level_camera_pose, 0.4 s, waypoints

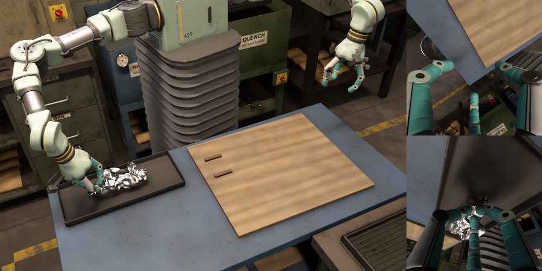R -354 871 819, 32 94 13, -41 1 91, 12, tips 0 -14 146, 12 7 147, -12 7 147. L 420 739 1138, -24 97 -10, -89 -26 -37, 84, tips 0 50 147, 43 -25 147, -43 -25 147. Camera 921, -2 64 77, 100 4 0
R412718455532594513459501591012t500500500i500500500m500500500 L605685534476597490411474463084t500500500i500500500m500500500

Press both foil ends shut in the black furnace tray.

R410714454532594513459501591012t500500501i501500500 L605685534475596490411473463084i500499500
